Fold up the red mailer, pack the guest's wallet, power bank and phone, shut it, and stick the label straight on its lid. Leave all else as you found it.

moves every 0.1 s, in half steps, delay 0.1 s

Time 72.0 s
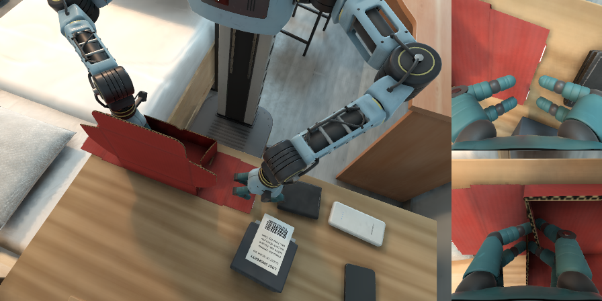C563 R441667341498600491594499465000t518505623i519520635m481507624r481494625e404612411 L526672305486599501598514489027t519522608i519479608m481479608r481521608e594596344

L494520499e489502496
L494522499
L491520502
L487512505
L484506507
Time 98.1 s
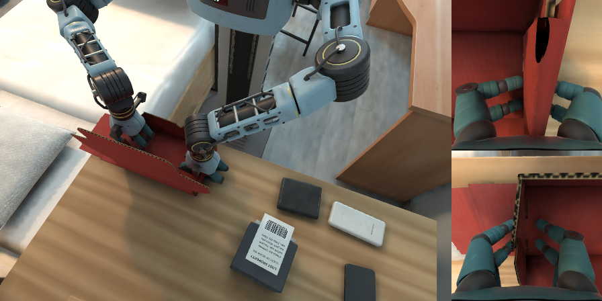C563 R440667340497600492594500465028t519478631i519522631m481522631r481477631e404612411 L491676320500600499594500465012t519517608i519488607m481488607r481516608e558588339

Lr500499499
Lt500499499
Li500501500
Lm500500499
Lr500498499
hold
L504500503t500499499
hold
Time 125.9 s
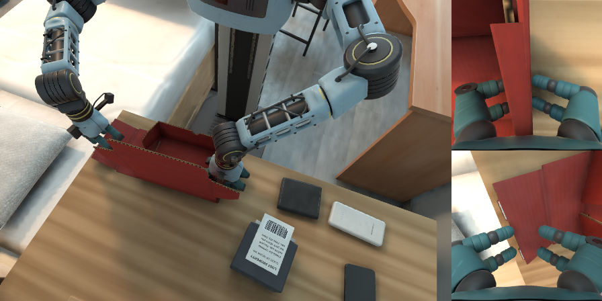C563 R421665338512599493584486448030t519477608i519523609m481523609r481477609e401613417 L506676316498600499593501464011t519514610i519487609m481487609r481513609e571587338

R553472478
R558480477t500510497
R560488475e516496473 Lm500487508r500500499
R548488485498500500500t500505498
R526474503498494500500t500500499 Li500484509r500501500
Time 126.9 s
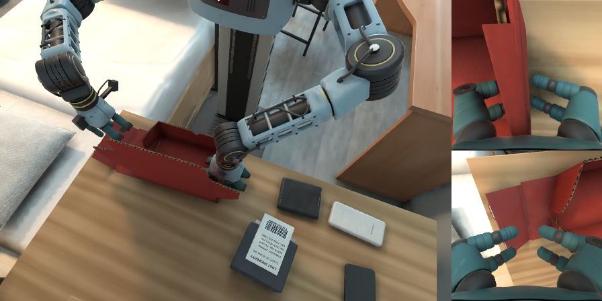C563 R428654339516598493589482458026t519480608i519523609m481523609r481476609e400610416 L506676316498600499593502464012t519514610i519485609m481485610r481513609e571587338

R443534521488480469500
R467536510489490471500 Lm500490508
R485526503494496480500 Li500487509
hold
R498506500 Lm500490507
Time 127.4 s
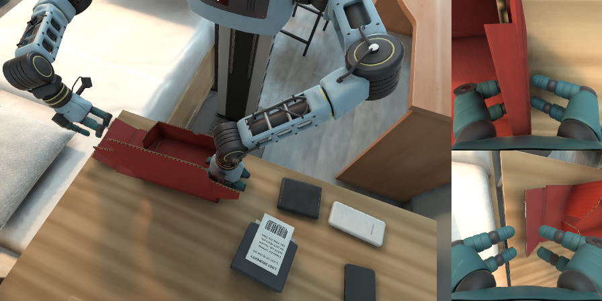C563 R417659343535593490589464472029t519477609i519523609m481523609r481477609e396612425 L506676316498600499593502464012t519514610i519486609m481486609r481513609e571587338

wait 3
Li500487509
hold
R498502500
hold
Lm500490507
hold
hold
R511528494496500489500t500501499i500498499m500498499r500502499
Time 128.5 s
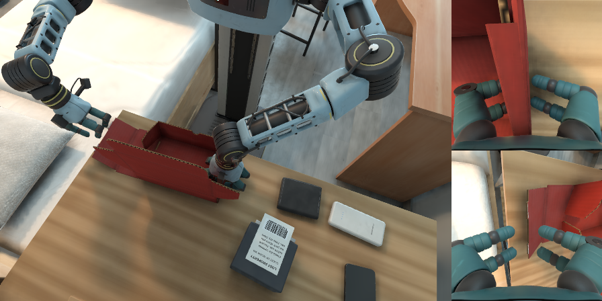C563 R417659343536593490588463472029t519477609i519523609m481523609r481477609e396612425 L506676316498600500593502464012t519514610i519486609m481486609r481513609e571587338

R525552489492500480500t500503499i500495498m500495498r500505498
R538560485494500480500t500501499i500498499m500498499r500502499
R544550484t500503499i500495498m500496498r500504498 Li500488509m500491507
R535530489t500500501i500501501m500501501r500499501
R522516494498500498500r500499502
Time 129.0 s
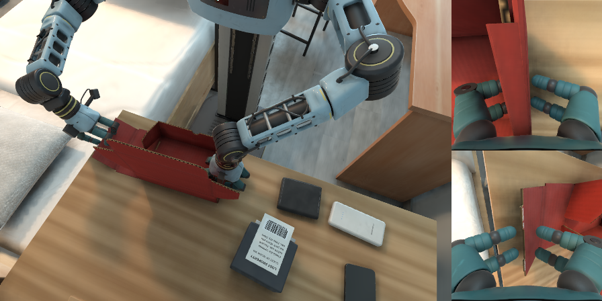C563 R423668341545589487585454474023t519480608i519519607m481519607r481481607e398617425 L506676316498600500593502464011t519514610i519486609m481486609r481513609e571587338

Rm500502502
hold
hold
Rt500505500i500495500m500495500r500505500
hold
Rt500505500m500495500r500505500
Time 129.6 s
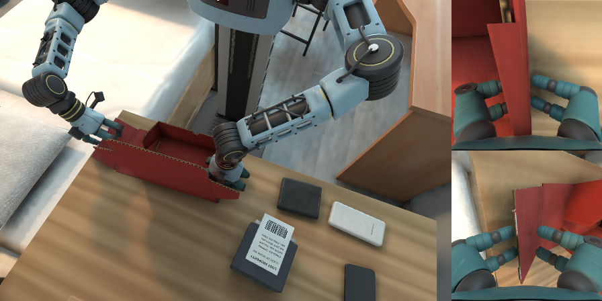C563 R425669340545588487584453474024t519480609i519520609m481520609r481480609e399618424 L506676316498600500593502464011t519514610i519486609m481486609r481513609e571587338

Rt500505500i500495500m500495500r500505500 Lr500501500
Rt500505500i500495500m500495500r500505500
Rt500505500m500495500r500505500
Rt500505500i500495500m500495500r500505500
Rt500505500i500495500m500495500r500505500 Lr500499500
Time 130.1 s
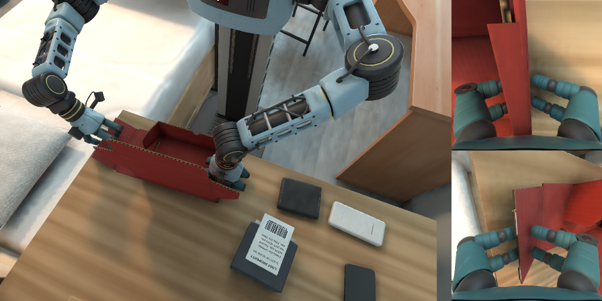C563 R425669340545588487584453474008t519488609i519512609m481513609r481487609e399618424 L506676316498600500593502464011t519514610i519486609m481486609r481514609e571587338

Rt500505500m500495500r500505500
Rt500499500m500499500r500505500
Rt500502498i500497498m500497497r500503497
Rt500506494i500490492m500490492r500509492 Lm500491506
Rt500511491i500485486m500485486r500514486
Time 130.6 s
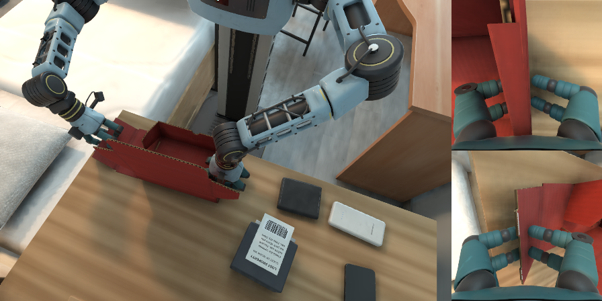C563 R424669340545588486584453474002t519491609i519509609m481509609r481492610e399618424 L506676316498600500593502464011t519514610i519486609m481486609r481514609e571587338

Ri500484486m500484486r500515486
hold
Lm500491506
hold
hold
hold
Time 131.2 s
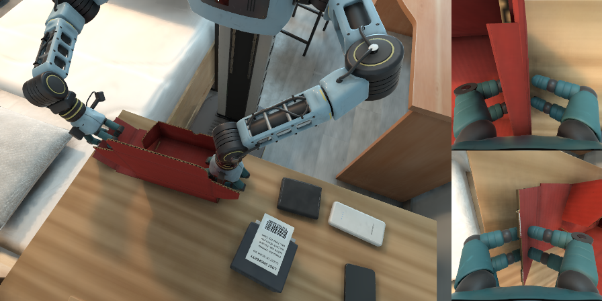C563 R425669340546588486584452474000t519493608i519508608m481508608r481494608e399618424 L506676316498600500593502464011t519514610i519486609m481486609r481513609e571588338

hold
R507488497503500513500
R520472494507500526500
R535454489514500542500e507464455
R544442486518500555500 Li500488509
R552436484520500563500
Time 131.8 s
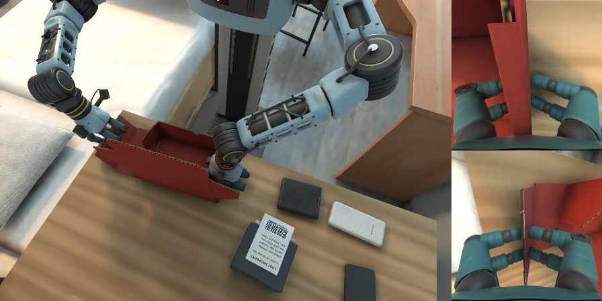C563 R428664339533594491590466472000t519494607i519507608m481507608r481494607e399616421 L506676316498600500593502464011t519514610i519486609m481486609r481513609e571587338

R554434484521500568500t500507495m500486488r500512489
R561434482518500563500
R565436481517500557500
R576446479513500546500e572448408
R582458476513500537500e576440415 Lr500500499
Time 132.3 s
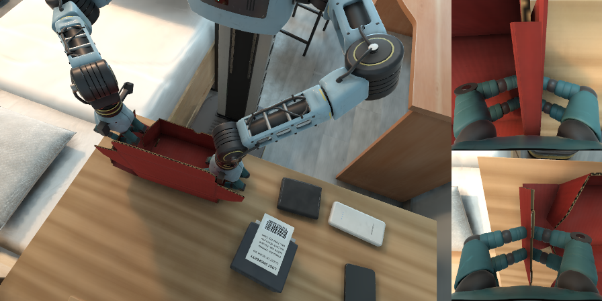C563 R438652336492600503595509470000t519494607i519507609m481507609r481494607e408607404 L506676316498600500593502464011t519514610i519487609m481487608r481514610e571587338

R582472476509500528500i500485484m500485485r500513490e574440427
R574482476506498522500i500484482m500484482e569450441 Li500486510
R555490482503498513500i500482479m500482480e548468463 Lt500499499r500497498
Rt500506498m500484481r500510495
Li500486510m500491507
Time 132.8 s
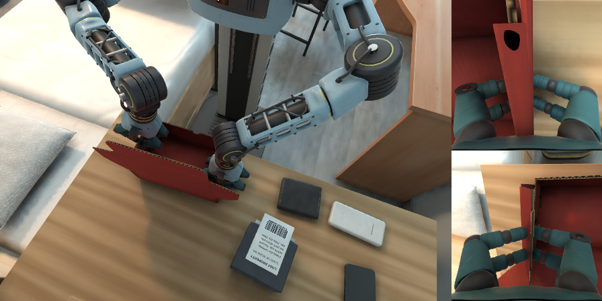C563 R451647332474596509592528472000t519494606i519507609m481507610r481495605e421597391 L506676316498600499593502464011t519514609i519487609m481486609r481514609e571587338

R502500498
hold
Lm500492507r500500501
R487494503496500489500t500503499i500491492m500491492r500505498
R461484510491500472500t500499500i500500501m500500501r500499500
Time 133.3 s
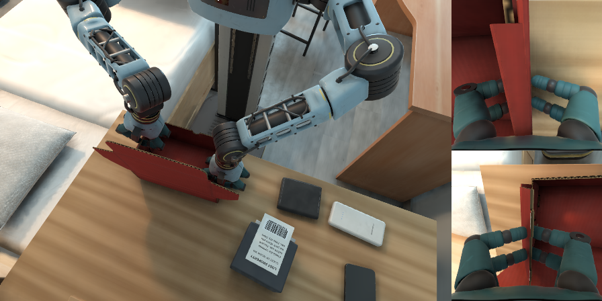C563 R452647332474596508592528472000t519494606i519507609m481507610r481494605e422596390 L506676316498600499593502464011t519513609i519486609m481486609r481514609e571587338

R432472525487500453500t500498500i500502500m500502500r500498500
R406462540482500437500t500496500i500504499m500504499r500496500
R388468551479500431500t500489501i500511498m500511498r500489501 Lm500493507r500500499
R377484555479500432500t500479504i500521500m500521500r500478505
R372510549481500435500t500483505i500517502m500517502r500482505e420524641 Li500487510
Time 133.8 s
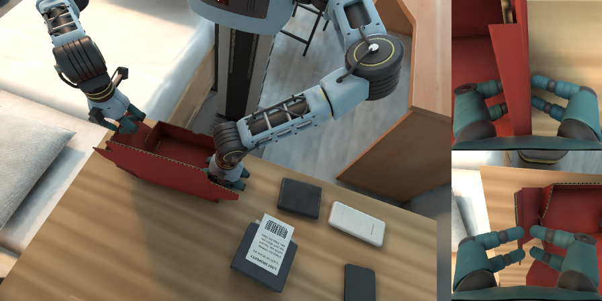C563 R437642338509600498595491471011t519487607i519514610m481514610r481487606e404598406 L506676316498600499593502464011t519513609i519486609m481486609r481514609e571587338

R371532543481500441500i500510502m500510502r500489504 Lm500493507
R389560533482502447500r500496502
R420588524485502454500 Lm500493507
R450604516489502463500
R474604509491502474500 Lm500493507r500499500
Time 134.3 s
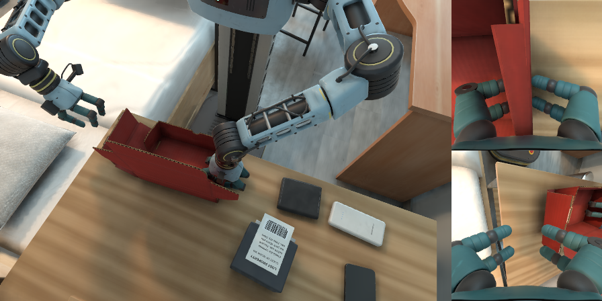C563 R416651346546588487584452475038t519473612i519527612m481527612r481473612e393605429 L506676316498600499593502464010t519513609i519487609m481486609r481514609e571587338

R498582500492500480500
R522552492494500480500
R544528484494500478500
R564518478493502474500
R575512472491500472500e515524487
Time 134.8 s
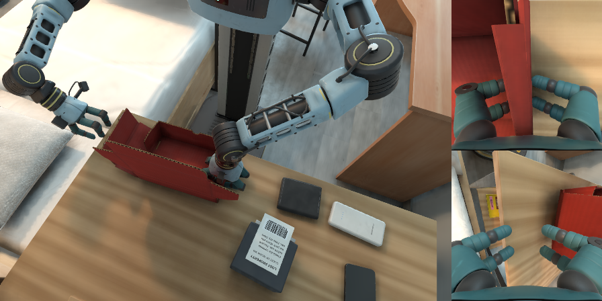C563 R419664345560578482574437477038t519473612i519527612m481528612r481473612e395612430 L506676316498600499593502464010t519513609i519487609m481486609r481514609e571587338

R581504472489500471500 Li500486509
R584494470490500469500 Lm500493506
R580484467490500467500
R579476463490502469500 Lr500498499
R581470465491500472500
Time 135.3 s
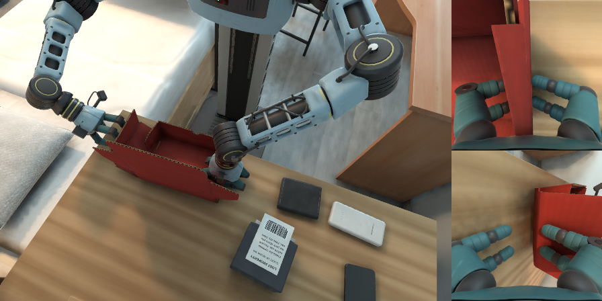C563 R435663339575562478560422482038t519473612i519527612m481527612r481473612e398617427 L506676316498600499593502464010t519513609i519487609m481486609r481514609e571587338

R582468466
R586468468498500491500
R577472473501500506500e508490473
R564478478506500520500
R548488485511500535500
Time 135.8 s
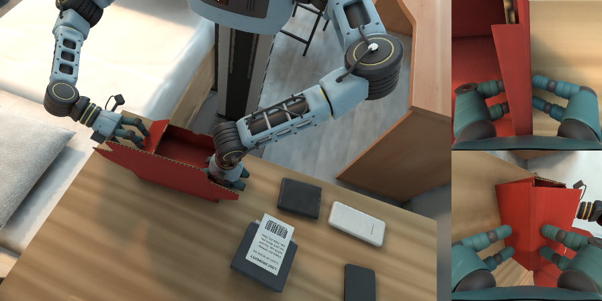C563 R451657333579556476554417484038t519473612i519527612m481527611r481473612e401620422 L506676316498600499593502464010t519513609i519487609m481486609r481514609e571587338

R531502490515500546500 Li500485509m500494506
R518516493517500557500
R509526494519500565500
R507530495522500574500
R505534495524500580500m500501501
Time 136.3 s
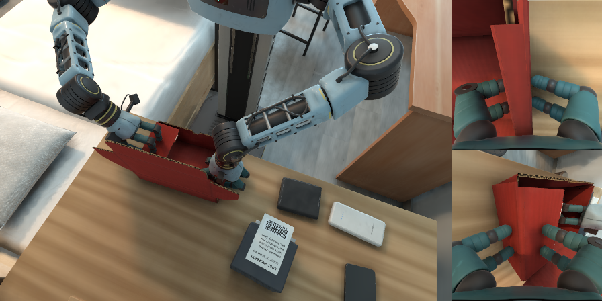C563 R456659331555582484578443476038t519473612i519527612m481527612r481473612e402613414 L506676316498600499593502464011t519513609i519487609m481486609r481514609e571587338

R503536496524502582500e554454415
R501536496524502582500
R498528498519502569500 Lm500494505r500499499
R496516497513500546500
hold
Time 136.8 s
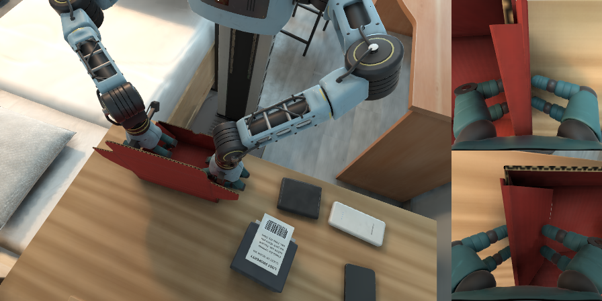C563 R456666331507600498595493471039t519473612i519527612m481528612r481472612e412605399 L506676316498600499593502464011t519513609i519486609m481486609r481513609e571587338

Lm500495505
hold
R500504500m500500499
R498504500t500503497m500501500
R493506503t500504499m500499500
R489508506t500505498i500491496m500492497r500509496 Li500486508
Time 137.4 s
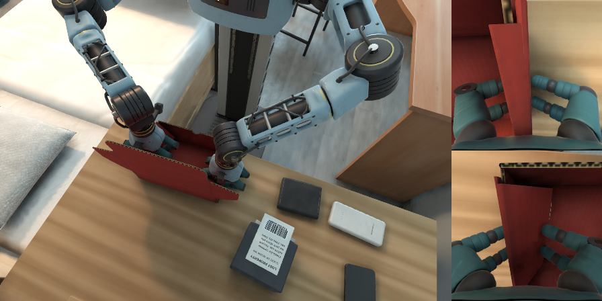C563 R455666331500600500596500471038t519473611i519527612m481528612r481472612e415604396 L506676316498600500593502464011t519513609i519486609m481486609r481513609e571587338

R485512505500502500500t500509496i500483491m500483491r500517491 Lm500496505
R485516505t500512493i500479487m500478487r500521487
R485516505t500509495i500485491m500484491r500515491
R487516505t500511494i500487493m500488492r500515490 Li500486509
R489514504t500510494i500490495m500491494r500512493
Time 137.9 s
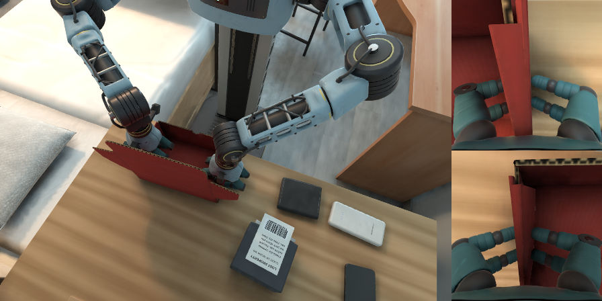C563 R453669332501600500595500470011t519484607i519511603m481512604r481486605e414605397 L506676316498600499593502464011t519513609i519486609m481486609r481513609e571587338

R491516502t500507496i500492497m500492496r500510496
Rt500502498i500495498m500496498r500505499 Li500487509
Rt500499500i500498500m500499500r500501502
Rt500498501i500500501m500501501r500499503
Rt500497501i500501502m500502502r500497504 Lm500497505
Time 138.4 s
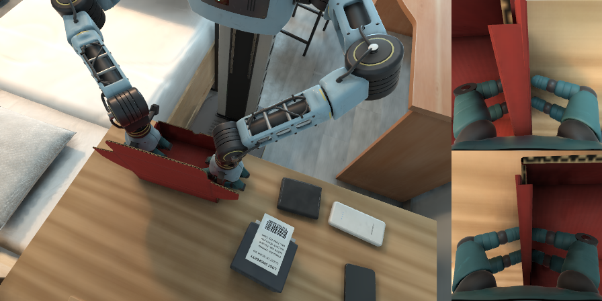C563 R452669332500600500595500470005t519489606i519510603m481510604r481490603e413605398 L506676316498600499593502464011t519513609i519486609m481486609r481513609e571587338

Rt500498502i500502503
Rt500498501m500502502r500499501
R496506501t500502500i500498500m500498500r500503499
R500500500i500497500 L500500500500500500500
hold
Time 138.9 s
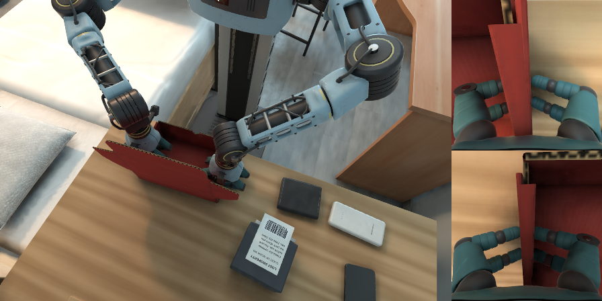C563 R452671333500600500595500470010t519486607i519512606m481513606r481488607e414606398 L506676316498600499593502464011t519513609i519486609m481486609r481513609e571587338

Rt500502500i500497500
Rm500498500r500502499 Li500490507m500498503r500500501
R500500502 Li500491506m500499502
Rm500499500r500501500 Li500493505m500499501
R498510502t500499500i500500501m500501500r500500501 L499516504498498498500i500494504m500499500
R496524501t500499501i500501501m500502501r500499501 L499528506497498495500m500500499
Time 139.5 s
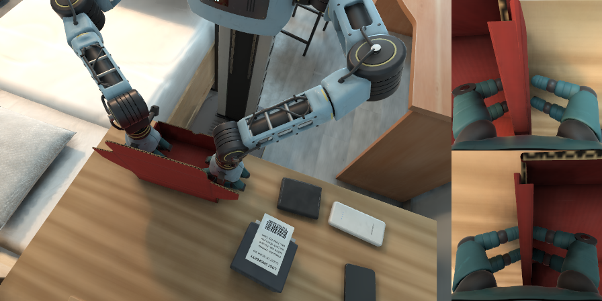C563 R452671332500600501595500470006t519489607i519511607m481511607r481489607e413606398 L506675316497600500593502464015t519513609i519482613m481485613r481513609e572587338

R496532501t500498501 L499532506497498493500i500496503m500500498
R498534502i500501501r500498501 Lr500500499
R498528500t500498501i500502501m500501502r500498501 Li500495505m500499500
R498524500t500499501i500502501m500501502 Li500495506
R500500498i500502501 L500500498500500500500
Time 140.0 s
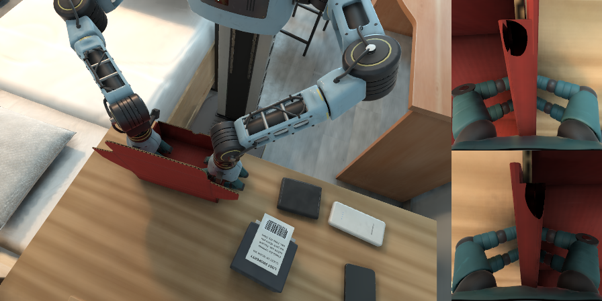C563 R451675333500600500595500470010t519486608i519513608m481513608r481487608e414608398 L505676316499600499594501465012t519513609i519485608m481487609r481515609e570588338

Rr500499501 Lt500501500i500496506
Li500496506r500498499
Ri500501501 Li500497506
L500504500m500501500
R500502502i500499500 Li500498504
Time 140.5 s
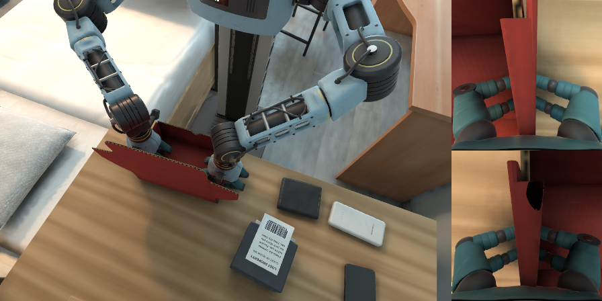C563 R451675332501600500595499470013t519486609i519515609m481514609r481486609e414608398 L505675316499600500594501465013t519514609i519485610m481486610r481515609e571588338

R499508504 L502514502t500499500i500498504r500497499
R499514504 L505524503498502498500
R499520504 L505526503i500498503
R499526504
R500526502502498502500 Li500499504
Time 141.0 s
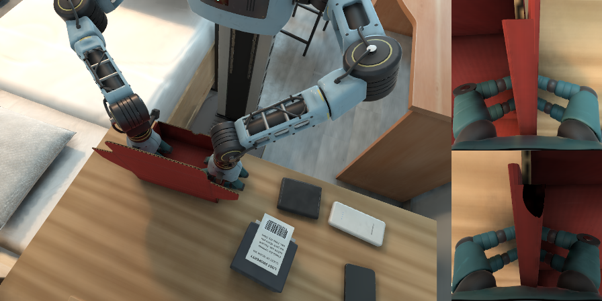C563 R451675332501600500595499470012t519486609i519514609m481514609r481486609e414608398 L505676316499600499594501465012t519513609i519485609m481487609r481514609e570588338

Rm500500501 Lm500499500r500497499
Li500499505
R497524504502500502500m500500502
Lr500497498
hold
R498518502t500501499i500500501m500500501r500502499 Li500499505r500496498
R498506502t500503498i500497499m500497499r500504497 Lm500499501
R496498501t500505497i500494497m500494497r500507496 Li500500506r500496499
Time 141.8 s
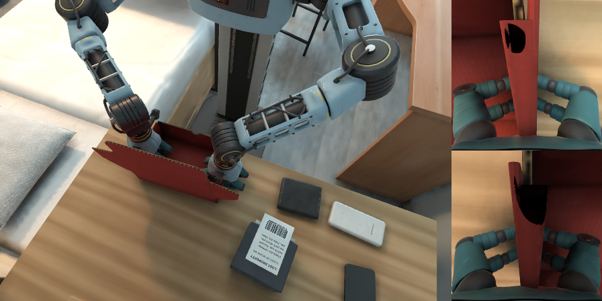C563 R452675332501600500596499470011t519486609i519514608m481514608r481486609e414608398 L505676316499600500594501465012t519513609i519486609m481487608r481514609e570588338

Ri500493496m500493496r500507495 Lt500501501m500498502
Rt500503498r500506497
Rt500498503i500501502m500500502r500497503
R498506502t500497503m500501502
R500512502t500497503r500496503 Lt500499499
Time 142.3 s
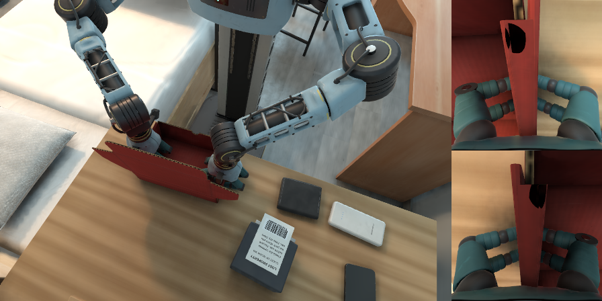C563 R451675333501600501596500470007t519489608i519512609m481512609r481490608e414608398 L505676316499600500594501465011t519514610i519487609m481487609r481514609e570588338

R500520502t500499501r500498501 Lr500496498
R498526502 Lm500498502
R496528501t500501499r500500499
Rr500501499 Li500497506
hold
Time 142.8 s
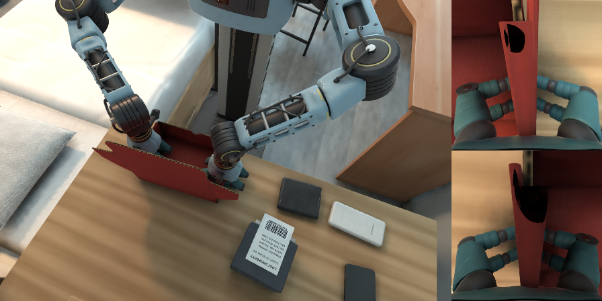C563 R451675333501600500596499471008t519487609i519512608m481512608r481487609e414608398 L505676316499600499594501465009t519513609i519488609m481487609r481514609e570588338

Ri500501503m500501503 Li500496506
hold
Ri500501504
Ri500502503 Li500495507m500498503
R493514503t500502499i500499500m500498500r500503498
R493502503t500504497i500496498m500496498r500506496
R495494503t500505496i500494496m500494496r500508495
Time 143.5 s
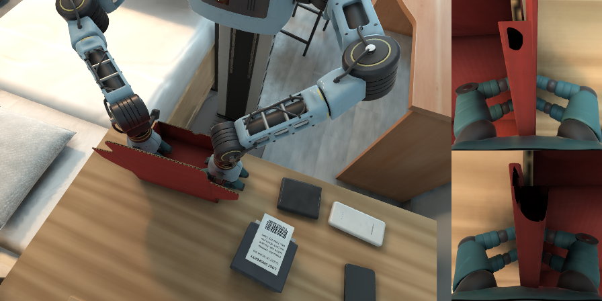C563 R451675333501600500596499471007t519489609i519512608m481512608r481489608e414608398 L505676316499600499594501465009t519513609i519488609m481487609r481514609e570588338

R495488503t500503497r500506496 Li500494507
R498486502t500502499i500494496m500494496r500504497
Rt500501500i500495497m500495497r500503498 Lm500497503
Rr500502498 Li500493507
hold
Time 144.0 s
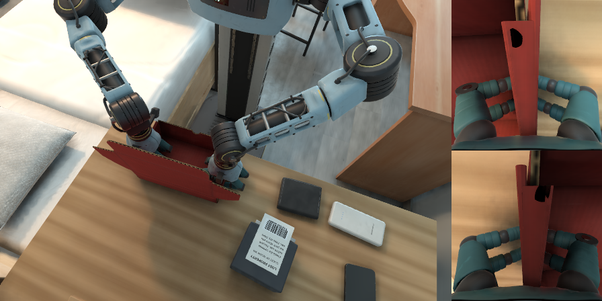C563 R451673333500600501596500471005t519490607i519512608m481512608r481491608e414608398 L505676316499600499594501465010t519513609i519487609m481486609r481513609e571588338

Rt500501500i500496497r500502499
Rt500500501m500496497r500502499
Rr500501499 Li500493507
Lm500498504
R496500501i500497498m500497498r500501499
R496506501 Lr500497498
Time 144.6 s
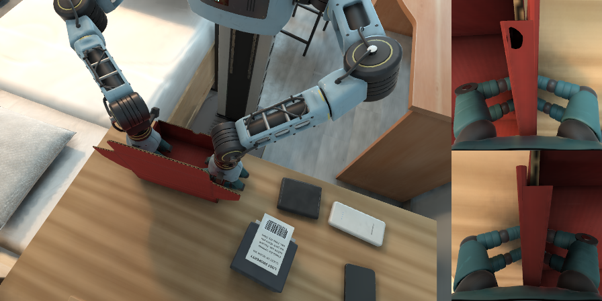C563 R451673333500600501596500471006t519490609i519512608m481512608r481490608e414608398 L505676316498600500593501464010t519513609i519487609m481486609r481513609e571588338

R498512500t500499500r500501500 Li500492508
R498516500
R498518500r500500499 Lm500498504
R498520500t500501499i500498499m500498499r500501499
R498524500i500497498m500497498r500502498 Li500491508
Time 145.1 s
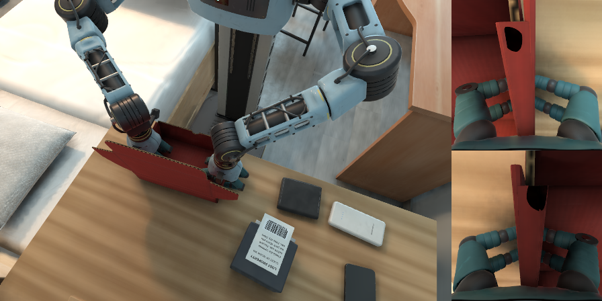C563 R451675333500600501596500470007t519489609i519512608m481512608r481490608e414608398 L505676316499600499593501464010t519513609i519487609m481486609r481513609e570588338

R498524500t500502498i500497498m500496498r500503498
Ri500496498
Rm500496498r500504498
Rt500502499i500496498
Rm500496498
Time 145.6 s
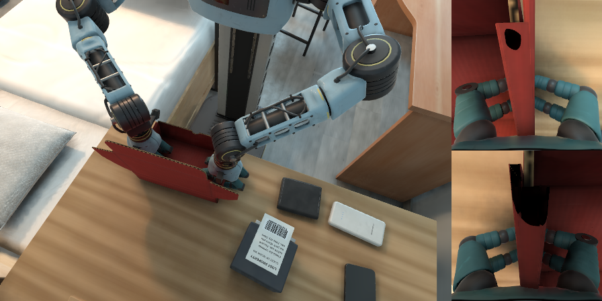C563 R451675333501600500596499471005t519490608i519511607m481511607r481490607e414609398 L505676316499600499593501464010t519513609i519487609m481486609r481513609e570588338

Li500490508
R496524499502500500500
R496526499501500496500
R496528499499500494500 Lm500499504r500498498
R496530501498500491500 Li500490508
R494532501
R494534501502500500500e505506497
R494534501505500507500
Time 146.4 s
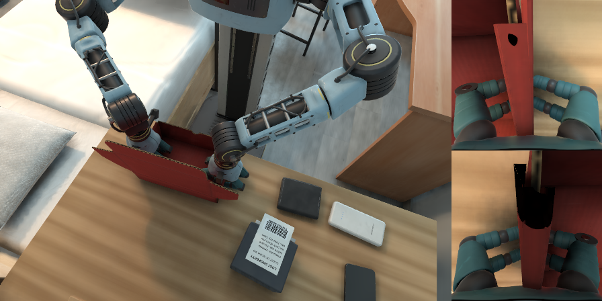C563 R452675333504600499595496471005t519490608i519511607m481511607r481490607e413609399 L505676316499600499593501464010t519513609i519487609m481486609r481513609e570588338

R494534501506500509500
R494534501504500509500 Li500489507
hold
hold
Li500489508
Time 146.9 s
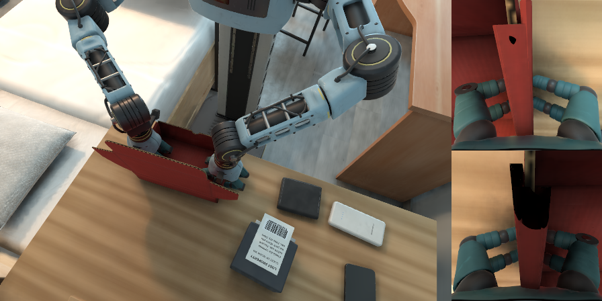C563 R451675333500600500596500471005t519490607i519511607m481511607r481490607e414608398 L506676316498600499593501464011t519513609i519486609m481486609r481513609e570588338

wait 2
R495518503505500507500t500503498i500494498m500494497r500505497
R497504504504500509500t500506495i500489493m500489493r500510492 Lm500499503r500499499
R498498502507500516500t500509493i500485489m500485489r500514489
R500496500508500522500
R500498500507500524500t500507494m500485488
R500506500506500520500i500485488
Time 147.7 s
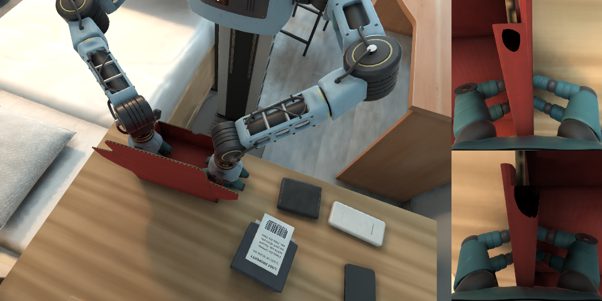C563 R451675333494600503595507471003t519492607i519511607m481511607r481492607e416607397 L505676316499600499593501464010t519513609i519487609m481487609r481514609e571588338

R502514500r500513488 Lr500498500
R500520500
R500528502t500508493i500486489m500486489
R498532502 Lr500499500
R498532502
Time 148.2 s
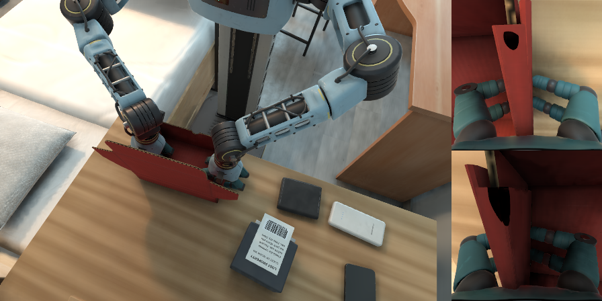C563 R451675333487599504595514470003t519491607i519510606m481510606r481491607e419607394 L505676316498600499593501464011t519513609i519487609m481487609r481513609e571588338

R498532502
hold
Ri500488492m500488492r500514489
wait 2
L499504496500500500500
hold
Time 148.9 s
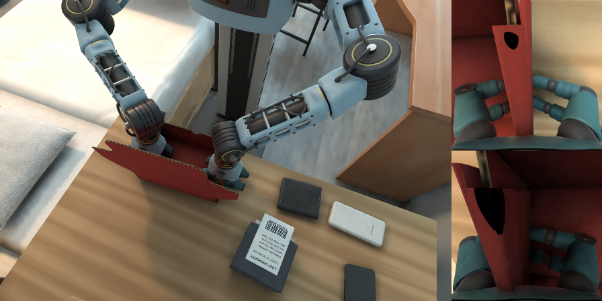C563 R451676333486599504594515471002t519490606i519509604m481509605r481490607e419607394 L506676316499600499593501464011t519513609i519486609m481487609r481513609e570588338

Li500489508
L496506497m500499502
Li500491506r500501500
Lm500499500
L498502498500500500500i500492505
Li500493505m500500499
Lm500501498
